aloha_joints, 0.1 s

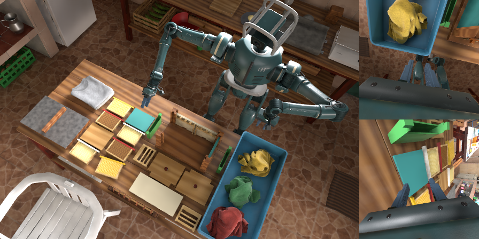R joints 69 90 -99 101 -126 20 -52, 475 -500 97, 71 -1 -71, 71 0 71, 51. L joints 119 56 -106 128 -72 87 69, 341 199 271, 0 -1 -100, 0 -100 1, 30. Torso joints 425. Base. Camera 1192 51 1548, -45 -18 -88, -48 88 6
[2.085, 0.978, -1.848, 2.237, -1.252, 1.514, 1.213, 0.27, 1.211, 1.569, -1.722, 1.771, -2.203, 0.342, -0.907, 0.47, 0.425, 0.000, 0.000, 0.000]

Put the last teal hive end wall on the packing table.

[2.085, 0.978, -1.848, 2.237, -1.252, 1.514, 1.213, 0.27, 1.209, 1.570, -1.723, 1.773, -2.211, 0.341, -0.900, 0.47, 0.425, 0.000, 0.000, 0.000]
